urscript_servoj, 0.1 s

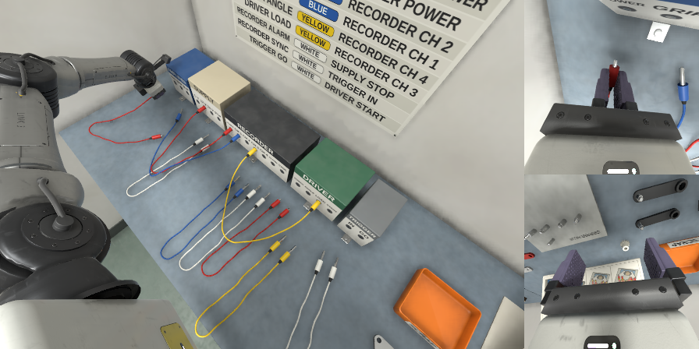R joints 8 84 -23 122 76 -81 35, 356 -446 957, 0 0 -100, 0 100 0, 94. L joints 37 86 -71 61 -94 40 -14, 341 836 878, 18 36 -92, 8 -93 -35, 12. Torso joints 380. Base. Head 50 62. Camera 201 49 1510, 30 36 -88, 77 -64 0
servoj([0.1424, 1.4585, -0.4030, 2.1348, 1.3350, -1.4144, 0.6118]) # right
rq_move(0) # right
servoj([0.6375, 1.4991, -1.2381, 1.0586, -1.6464, 0.7068, -0.2479]) # left
rq_move(222) # left
set_torso([0.380])
set_base([0.000, 0.000, 0.0000])
set_head([0.8713, 1.0807])

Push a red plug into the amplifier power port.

servoj([0.6461, 1.4895, -1.2310, 1.0465, -1.6523, 0.7187, -0.2535]) # left
rq_move(255) # left
set_base([0.000, 0.000, 0.0001])
